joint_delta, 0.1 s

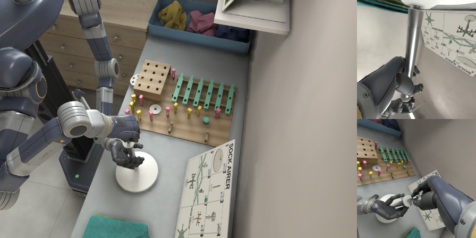R joints 77 78 -63 120 93 -83 1, 388 -225 1117, -1 0 -100, 76 65 -1, 0, tips 7 38 124, 23 53 126, 7 44 74, -10 41 65, -22 40 59. L joints -56 22 -22 48 -128 -63 10, 415 -217 981, 74 13 66, -30 94 15, 29, tips 15 -25 124, 21 -69 125, 4 -69 125, -13 -69 122, -27 -72 109. Torso joints 627. Base. Camera 623 -575 1893, -10 50 -86, 97 25 3

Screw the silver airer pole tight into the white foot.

R501499499500499500500500t511508497i496491496m500500500r500500500l500500500 L500500500500500500500501t500500500i500500500m500500500r500500500l500500500 B500500500
